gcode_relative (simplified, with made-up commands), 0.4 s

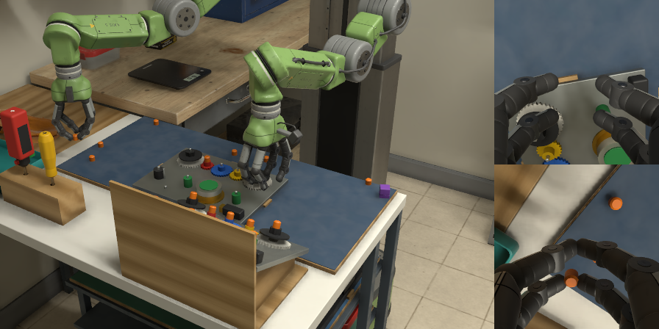R 656 -319 84, 1 0 -100, -74 67 -1, 0, tips 18 -5 146, 18 6 146, -18 7 146, -18 -18 146. L 549 186 90, 2 2 -100, 100 -9 2, 32, tips 18 24 147, 18 -24 147, -18 -24 146, -18 24 146. Base. Camera 1470 883 793, -67 -54 -50, -63 78 -1

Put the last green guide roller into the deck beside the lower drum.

T1 G91 G1 X-13.7 Y74.7 Z3.6 A-0.1 B0.2 C14.0 S0.0
T2 G91 G1 X-47.5 Y47.9 Z0.3 A1.8 B-0.7 C-14.9 S31.7
